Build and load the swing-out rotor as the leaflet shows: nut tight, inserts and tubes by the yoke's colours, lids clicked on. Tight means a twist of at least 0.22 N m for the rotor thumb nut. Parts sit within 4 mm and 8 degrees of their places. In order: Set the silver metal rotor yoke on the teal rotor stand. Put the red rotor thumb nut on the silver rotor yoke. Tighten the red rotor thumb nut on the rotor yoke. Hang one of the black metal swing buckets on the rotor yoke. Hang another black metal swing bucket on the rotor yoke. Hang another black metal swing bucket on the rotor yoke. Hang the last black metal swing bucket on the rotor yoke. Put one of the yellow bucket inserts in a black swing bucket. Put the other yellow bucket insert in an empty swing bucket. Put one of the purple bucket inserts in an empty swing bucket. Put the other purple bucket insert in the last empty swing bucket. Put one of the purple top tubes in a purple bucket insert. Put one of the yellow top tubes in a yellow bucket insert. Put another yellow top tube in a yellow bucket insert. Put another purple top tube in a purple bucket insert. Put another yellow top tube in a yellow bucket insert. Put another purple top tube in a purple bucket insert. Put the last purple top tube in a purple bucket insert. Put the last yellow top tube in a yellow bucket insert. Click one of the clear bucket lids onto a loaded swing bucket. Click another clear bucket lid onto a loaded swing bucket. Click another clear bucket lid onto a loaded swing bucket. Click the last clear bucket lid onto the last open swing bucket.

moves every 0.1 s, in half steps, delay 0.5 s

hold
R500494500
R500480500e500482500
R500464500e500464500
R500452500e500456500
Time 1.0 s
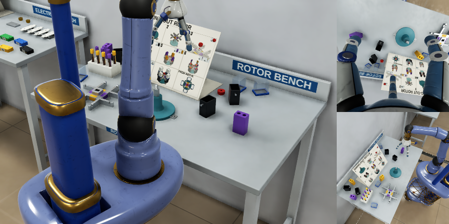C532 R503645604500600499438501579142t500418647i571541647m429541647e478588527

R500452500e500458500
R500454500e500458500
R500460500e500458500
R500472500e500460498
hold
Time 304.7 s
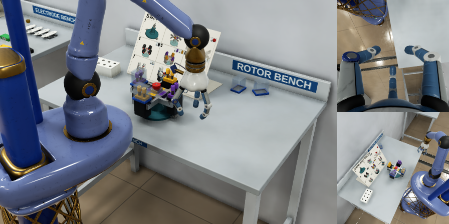C532 R517679542498600501597502525062t500461646i533519646m466519647e450574551

B542467463
B543466461
B542468462
B540469464
B536472468
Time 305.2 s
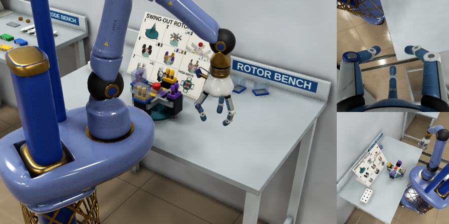C532 R540679530498600501599502514062t500461646i533519646m466519647e474573547

B532475472
B526480477
B518486484
B511492490
hold
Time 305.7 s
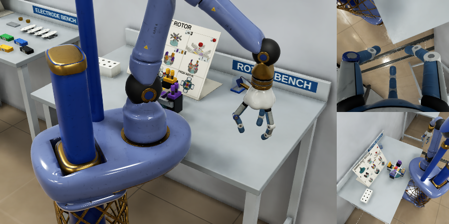C532 R566679512498600502600502500062t500461646i533519646m466519647e503574538

hold
hold
hold
hold
hold
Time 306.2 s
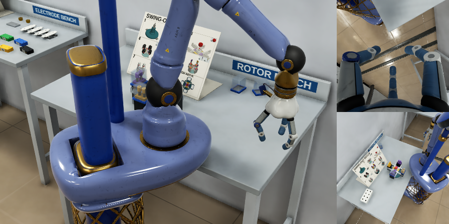C532 R575680504498600502600502495062t500461646i533519646m466519647e514574533

R501502512500498500500
R505504530500494500500
R508506556500486500500
R511510577502482498500
R513512593502478498500
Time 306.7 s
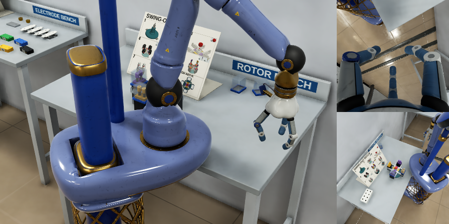C532 R575679504498600502600502495062t500461646i533519646m466519647e514574533

R515512601502476498500
R514514606502476500500
R516514605502476500500
R515514603503476497500
R515514603503476497500
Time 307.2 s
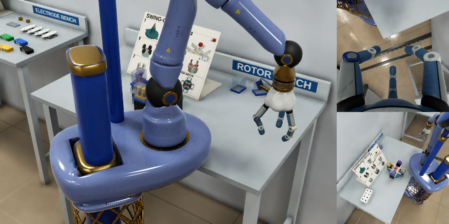C532 R578682520499600501600501508062t500461646i533519646m466519647e513573535

R515514603502476498500
R516514605502476498500
R516512605503476497500
R516512605503474497500
R515514601502476498500
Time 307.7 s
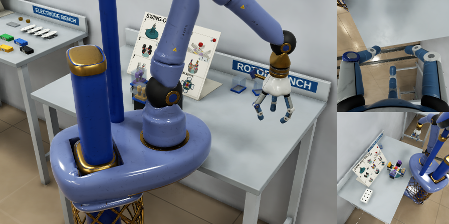C532 R582686549500600502595500531062t500461646i533519646m466519647e517575543

R515514603502476498500
R515514603503476497500
R515514603503476497500
R515514603502476498500e523532554
R516514605502476498500
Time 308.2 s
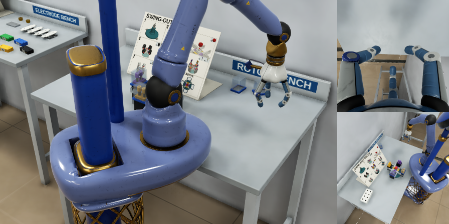C532 R586690578501600502585498552062t500461646i533519646m466519647e524579554

R515514603502476498500
R517512601503476497500
R517512603503476495500
R517514603501476496500
R517514603502476498500
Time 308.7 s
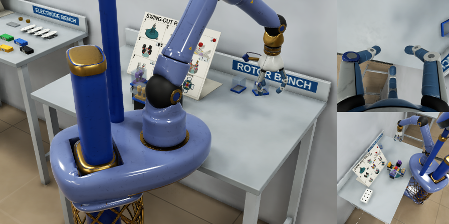C532 R590693604502600503573497569062t500461646i533519646m466519647e529586565

R517514601502476498500
R517514601503476495500
R516514597503476495500
R515518583502478498500
R515524564502482498500
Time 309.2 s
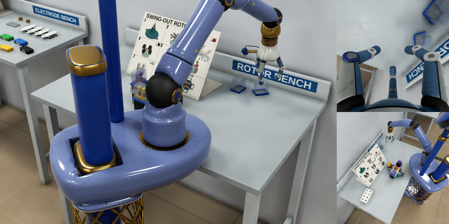C532 R595697633503600503555496584062t500461646i533519646m466519647e536599580

R511524539502488498500
R506520517502492498500
hold
R500502500
hold
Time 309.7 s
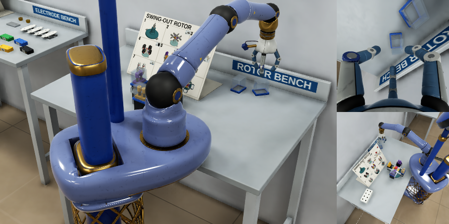C532 R599702659503600504534495594062t500461646i533519646m466519647e544628596

hold
hold
hold
hold
R502500500
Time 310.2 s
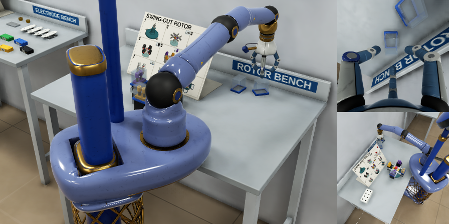C532 R599705662504600505530494595062t500461646i533519646m466519647e545632597

hold
R502500500
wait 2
R500508498
R499518496
R501532496
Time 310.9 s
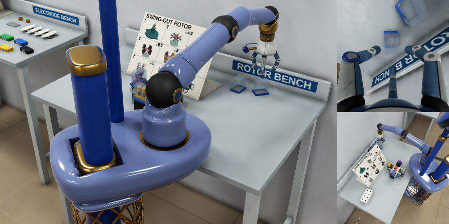C532 R600705662504600505531494595062t500461646i533519646m466519647e545632597

R501544496
R500542498
R500534498
R500522498
R500514500
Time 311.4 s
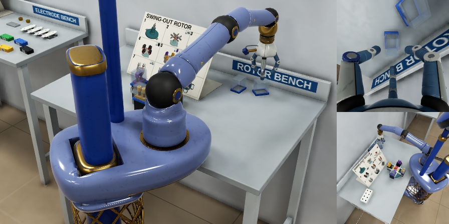C532 R600708661504600505531494595062t500461646i533519646m466519647e545632597

hold
hold
hold
Rt500504501i496498501m505497500
hold
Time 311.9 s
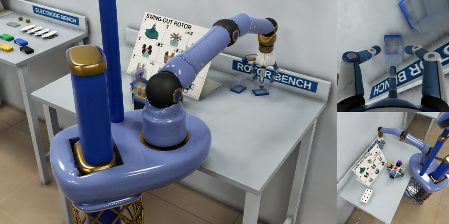C532 R600718661504600505531494595062t500461646i533519646m466519647e546636597

Rt500504500i496498500
Rt500505500i495497500m505497500
Rt500505500i495497500m505497500
Rt500505500i495497500
Rt500505500i498499500m501500500
Rt500506498i492495497m508495497
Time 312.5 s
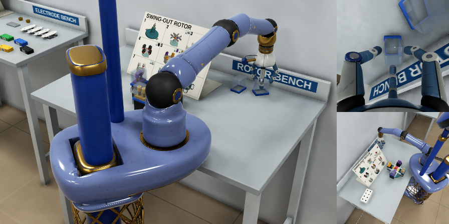C532 R600718661504600505530494595053t500464647i530517647m471517647e545636597

Rt500512496i484491493m516491493
Rt500516493i478487489m522487489
R500492500m521488490
R500480500m520489491
R491462496502498500500
R477440489500496500500
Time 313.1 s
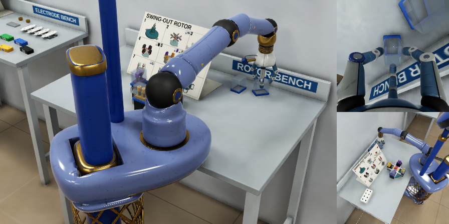C532 R600718661504600505530494595044t500470647i526516647m474515647e545636597

R458430479500492500500
R438436469500488500500
R423446460498484500500
R416454455496482501500e443406464
R414462454496482501500
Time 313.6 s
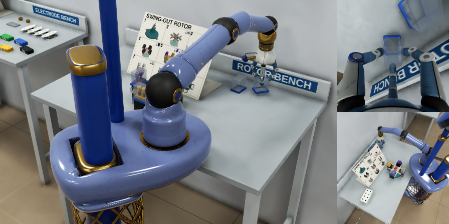C532 R598712660504600506530493595042t500470646i525515646m476514646e543627596

R411466452498482500500
R411466452498482500500
R411466452497482503500
R412468454497482503500
R412468454496482501500i480487491
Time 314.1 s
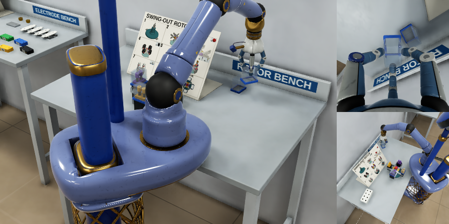C532 R580697651504600506517493598042t500470646i525515646m476514646e530600586

R412466454498482500500
R410466455498482502500
R412466454497482503500
R414468454496482501500
R412468454498482500500
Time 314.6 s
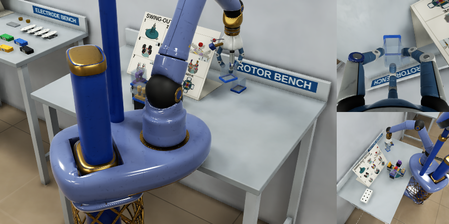C532 R555688638503600506500494600042t500470646i525515646m476514646e516583572

R412468454498482502500
R412470454498482502500
R412476456498482500500
R419488459496480501500
R435506467497482503500
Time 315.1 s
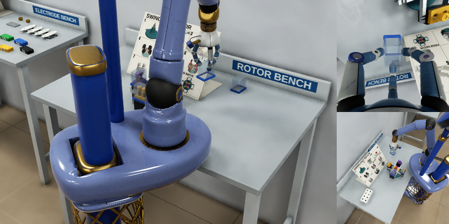C532 R531679625503600506483494598042t500470646i525515646m476514646e503574554

R457520481498486502500
R479522490500490502500i480486491m519491492
R495516497
hold
R500500500498500500500
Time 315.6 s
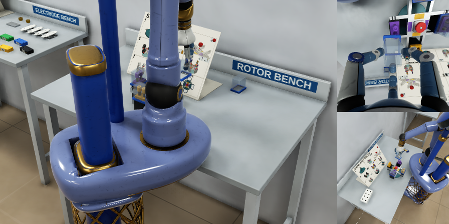C532 R508673614502600506466495594042t500470646i525515646m476514646e494571539

hold
hold
hold
R505510503500504502500
R507522505498506502500
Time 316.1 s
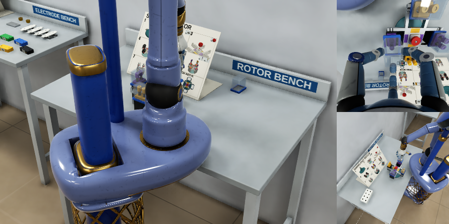C532 R504678612500600506460494592042t500470646i526515646m477514646e494571540

R507538503498504502500i479487490m517490492
R502550502500504502500
R500542500
R500526500500500500500
R500512500
